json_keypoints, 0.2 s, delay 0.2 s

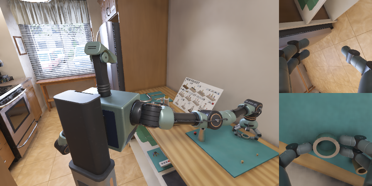R 489 -735 872, 6 -7 -100, 20 98 -5, 46, tips 0 -32 130, 12 31 131, -12 31 131. L 458 327 714, 69 13 -72, -71 -8 -70, 60, tips 0 39 145, 12 -38 147, -12 -38 146. Base. Camera -434 -426 1498, 84 40 -37, 42 -91 -5
{"right": {"points": [482.5, -727.0, 991.6, 482.5, -767.1, 873.8, 495.9, -702.9, 870.3], "thumb": [0.0, -31.9, 130.4], "index": [11.5, 30.7, 131.2], "middle": [-11.5, 31.2, 131.4]}, "left": {"points": [375.5, 311.6, 799.5, 429.4, 323.4, 685.6, 486.5, 330.0, 741.5], "thumb": [0.0, 39.1, 145.3], "index": [11.5, -38.0, 146.8], "middle": [-11.5, -38.4, 146.4]}, "base": [0.0, 0.0, 0.000]}

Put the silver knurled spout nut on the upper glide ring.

{"right": {"points": [482.6, -727.4, 990.6, 484.0, -760.5, 872.5, 494.4, -710.8, 869.7], "thumb": [0.0, -23.7, 129.9], "index": [11.5, 26.6, 130.9], "middle": [-11.5, 22.9, 130.8]}, "left": {"points": [375.6, 311.3, 799.6, 429.5, 323.1, 685.8, 486.6, 329.7, 741.6], "thumb": [0.0, 39.4, 145.3], "index": [11.5, -38.3, 146.7], "middle": [-11.5, -38.3, 146.4]}}
